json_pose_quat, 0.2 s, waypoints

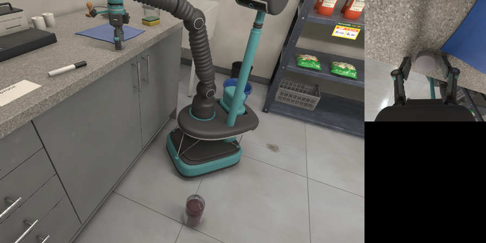R 547 12 927, 0 0 -100, -32 -95 0, 62. Camera 670 983 1284, -33 -70 -63, -92 37 7
{"arm": {"position": [0.547, 0.012, 0.927], "rotation": [0.000, -0.987, 0.163, 0.001], "gripper": 0.062}}

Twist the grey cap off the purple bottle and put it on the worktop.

{"arm": {"position": [0.546, 0.011, 0.935]}}
